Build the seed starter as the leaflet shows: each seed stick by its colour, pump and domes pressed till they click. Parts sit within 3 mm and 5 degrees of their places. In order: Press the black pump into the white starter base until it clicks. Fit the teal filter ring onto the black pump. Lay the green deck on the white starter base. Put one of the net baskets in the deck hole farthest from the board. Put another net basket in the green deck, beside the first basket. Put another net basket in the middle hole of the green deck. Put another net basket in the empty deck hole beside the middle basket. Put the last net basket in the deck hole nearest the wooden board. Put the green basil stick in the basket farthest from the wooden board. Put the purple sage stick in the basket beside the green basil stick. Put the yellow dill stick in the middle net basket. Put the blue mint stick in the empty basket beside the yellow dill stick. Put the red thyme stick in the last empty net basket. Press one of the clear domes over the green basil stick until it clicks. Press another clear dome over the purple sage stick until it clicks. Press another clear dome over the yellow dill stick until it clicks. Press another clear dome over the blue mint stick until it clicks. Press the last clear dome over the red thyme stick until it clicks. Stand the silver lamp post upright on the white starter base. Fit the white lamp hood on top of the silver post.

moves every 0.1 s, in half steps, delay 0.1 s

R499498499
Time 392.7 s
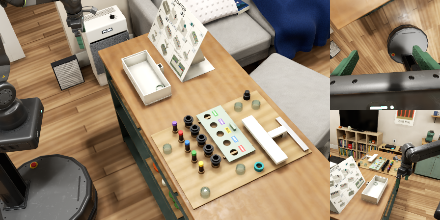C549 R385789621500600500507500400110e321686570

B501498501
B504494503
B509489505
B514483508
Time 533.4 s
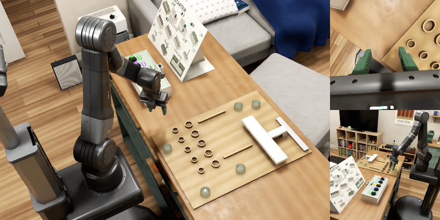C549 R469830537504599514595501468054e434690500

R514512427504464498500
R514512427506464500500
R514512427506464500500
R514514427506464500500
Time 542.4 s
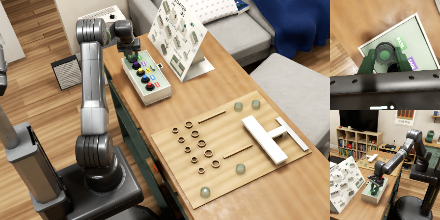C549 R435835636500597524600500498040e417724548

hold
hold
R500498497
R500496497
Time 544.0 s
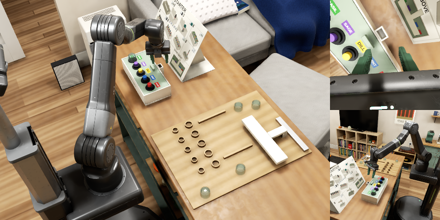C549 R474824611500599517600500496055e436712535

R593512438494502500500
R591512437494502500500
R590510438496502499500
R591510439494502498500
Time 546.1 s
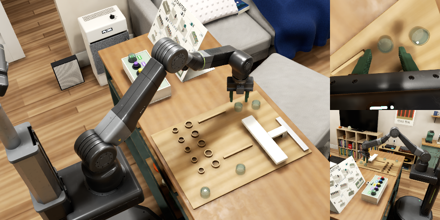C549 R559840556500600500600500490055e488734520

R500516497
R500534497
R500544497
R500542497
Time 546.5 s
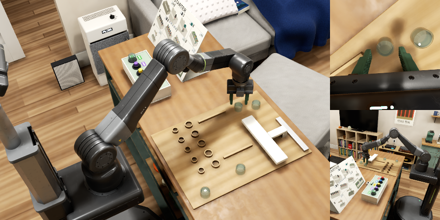C549 R559845556500600500600500490055e489736521

R497534497
R499520499
R499508499
R499502499
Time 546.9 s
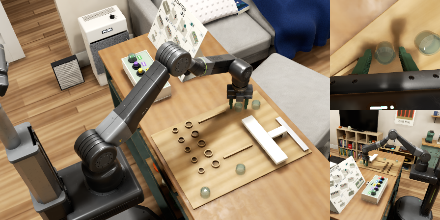C549 R559852556500600500600500490055e491740522

hold
R499498499500500500460
R500498497500500500460
R500498497500500500460
R499498499
hold
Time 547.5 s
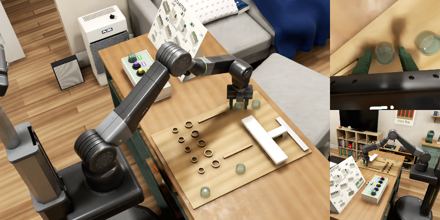C549 R559852556500600500600500490044e491740522

R499498499500500500490
R499492499500500500490
R499474499500500500490
R489456503
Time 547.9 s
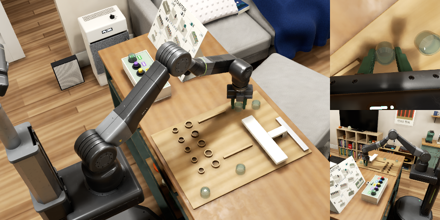C549 R559851556500600500600500490039e491740522

R463444518
R438446533500498500500
R422462543
R413476546500498500500
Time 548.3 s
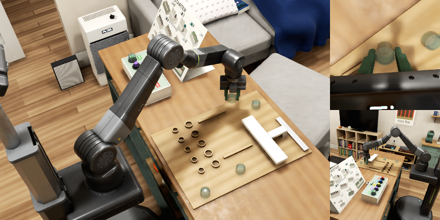C549 R550840562500600500600500491039e484731522

R411482549
R409484548500498500500
R409486548
R409486548501498501500
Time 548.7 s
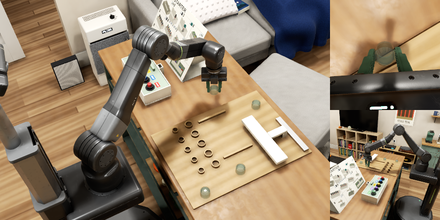C549 R530837573501600500600499492039e472724527

R409486548
R411484549501498501500
R409484548
R411484546500498500500
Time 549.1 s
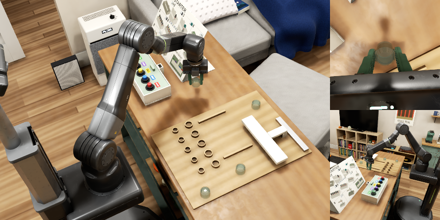C549 R510834584500600500600500494039e460719531

R411484546
R409486548500498500500
R409484548
R412484548501498501500
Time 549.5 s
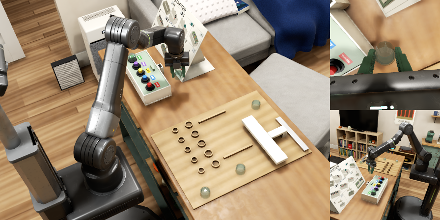C549 R490831595501600500600499495039e448716534

R412484548501496501500
R409484548
R409484548
R411486546500498500500
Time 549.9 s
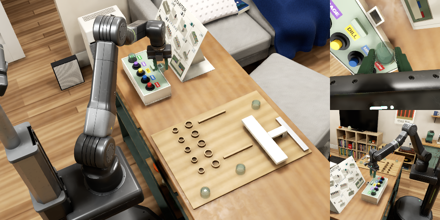C549 R470827606500600500600500497039e437715538

R411486546
R411486546501498501500
R412488548
R423496541501498501500
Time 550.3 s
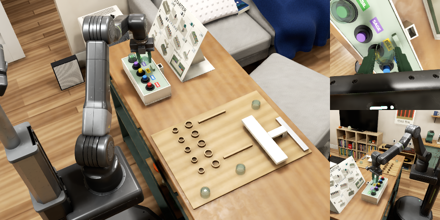C549 R451825617500600500600500498039e426717541

R448508526
R472512513
R489506503
hold
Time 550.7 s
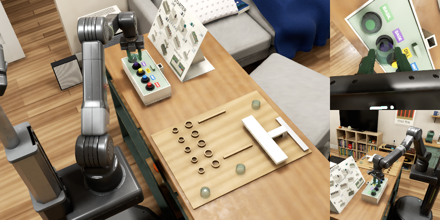C549 R441827623500600500600500499039e420720545

hold
hold
R500516497
R500530497
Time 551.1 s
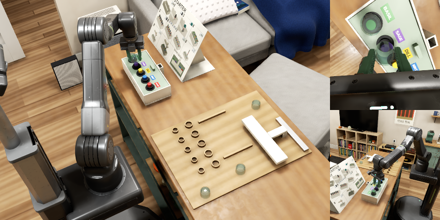C549 R441827623500600501600500499039e420720545

R500526497
R501516499500500500500
R500514497
R500516497
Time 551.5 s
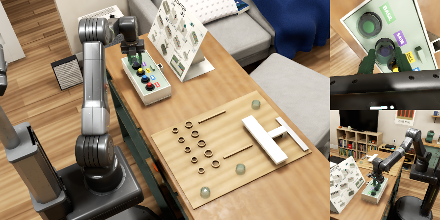C549 R441833623500600500600500499039e420723547

R500516497
R500514497
hold
R500506497
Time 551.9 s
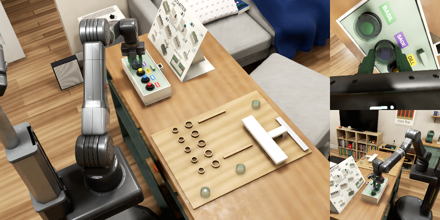C549 R441835623500600500600500499039e420724548

hold
hold
R501498499
hold
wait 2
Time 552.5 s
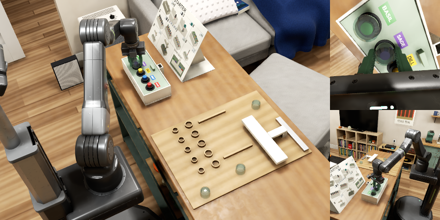C549 R441835623500600500600500499039e420725548

R500500497500500500515
R499500499500500500511
hold
hold
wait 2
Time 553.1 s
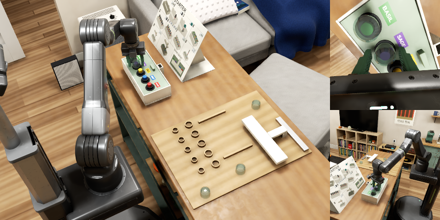C549 R441836623500600500600500499051e420725548

R500496497
R500468497
R501432496
R523424486
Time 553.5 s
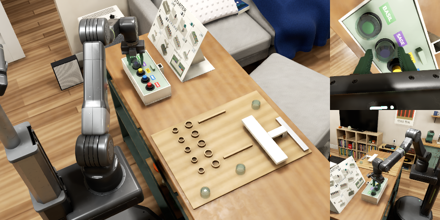C549 R441831623500600500600500499050e420723547

R554444473501504499504
R577472461503508500500
R591494455503508500500
R596506452503508500500
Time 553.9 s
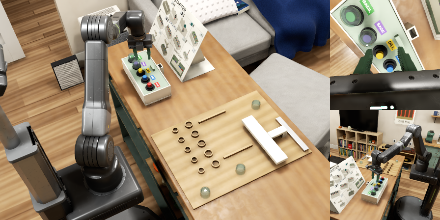C549 R454821616500600502600500495054e425716541

R595510453503510500500
R595510453503510500500
R595510453503508500500
R595510453501508499500
